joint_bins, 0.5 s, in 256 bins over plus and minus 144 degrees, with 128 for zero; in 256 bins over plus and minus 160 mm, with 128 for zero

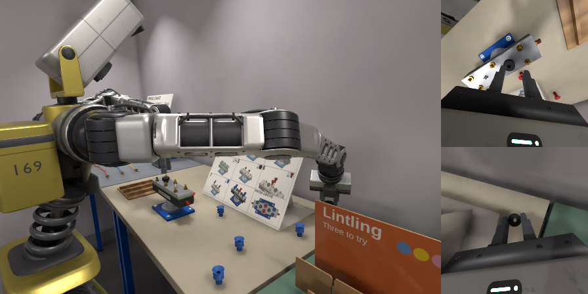R joints 89 48 -113 54 -63 42 -23, 636 -393 60, 48 18 -86, 34 -94 -1, 26. L joints 107 37 -105 120 99 -78 -154, 361 109 151, 1 -1 -100, 81 59 0, 36. Torso joints 408. Base. Camera -137 -681 405, 70 69 -20, 70 -71 -5

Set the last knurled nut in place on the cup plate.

139 144 125 151 123 132 126 0 129 131 125 125 124 130 167 102 129 128 128 128
